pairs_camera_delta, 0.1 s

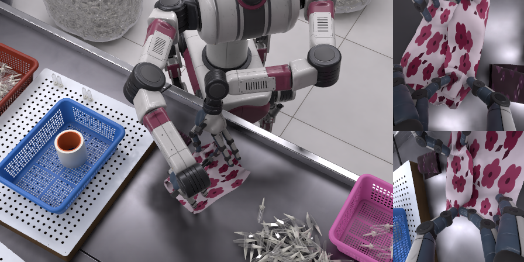R -46 151 1838, -16 10 98, 73 69 5, 0, tips 0 -10 144, 23 78 145, 0 7 147, -23 78 145. L 28 61 1935, -13 84 53, -85 -37 38, 30, tips 0 25 145, 23 -101 131, 0 -23 147, -23 -101 130. Camera 1647, 0 -57 -82

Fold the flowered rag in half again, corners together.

R: position x=+0 y=+0 z=+1 rotation rx=+0.2 ry=-0.1 rz=+0.1 thumb thumb_x=+0 thumb_y=+12 thumb_z=-5 index index_x=+0 index_y=+0 index_z=+0 middle middle_x=+0 middle_y=-21 middle_z=-11 ring ring_x=+0 ring_y=+0 ring_z=+0 | L: position x=+0 y=+0 z=+0 grip=+2 thumb thumb_x=+0 thumb_y=+1 thumb_z=+0 index index_x=+0 index_y=-1 index_z=-1 middle middle_x=+0 middle_y=-1 middle_z=+0 ring ring_x=+0 ring_y=-1 ring_z=-1
